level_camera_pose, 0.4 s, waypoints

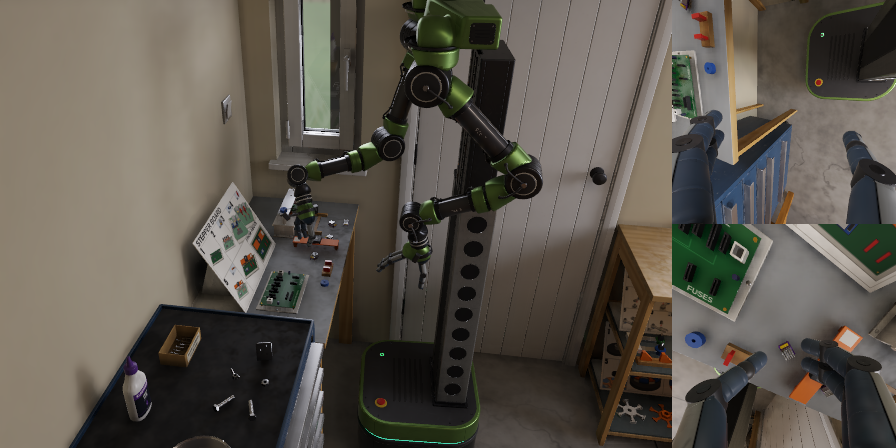R -104 1177 1829, -2 100 4, -47 -5 88, 36, tips 0 -27 146, 12 27 147, -12 26 147. L 217 1156 1577, -37 92 14, 91 39 -16, 126, tips 0 75 145, 12 -74 147, -12 -74 147. Base. Camera 2083, 0 52 85, 100 0 0
R474794707498600504453495588036t500500500i500500500m500500500 L554789644463592514591539484126t500500500i500500500m500500500 B500500500

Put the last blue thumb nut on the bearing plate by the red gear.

R491803673497600503438496578037
